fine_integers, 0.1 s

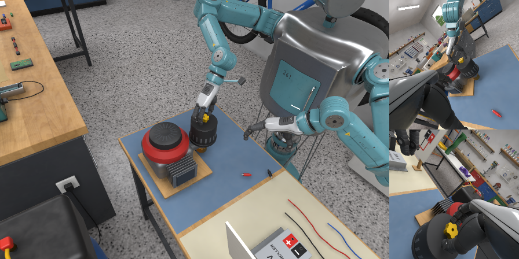R 529 -81 206, 0 -1 -100, 96 28 0, 43, tips 15 18 124, 21 75 126, 4 75 125. L 461 161 253, 6 -9 -99, -59 80 -11, 96, tips 15 21 118, 21 -115 119, 4 -116 120. Base. Camera 965 438 846, -42 -55 -72, -82 57 4
52915,-8084,20583,18848,25032,-146,4260,1521,1764,12441,2150,7524,12552,438,7524,12549,46062,16083,25340,-9779,29459,-1568,9600,1485,2069,11817,2132,-11499,11912,371,-11559,12024,0,0,0

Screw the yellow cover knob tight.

52908,-8079,20583,13630,28288,-155,4200,1516,1845,12440,2149,7532,12550,445,7508,12549,46079,16118,25293,-9759,29461,-1574,9600,1486,2009,11835,2135,-11461,11839,376,-11561,12019,-3,8,0
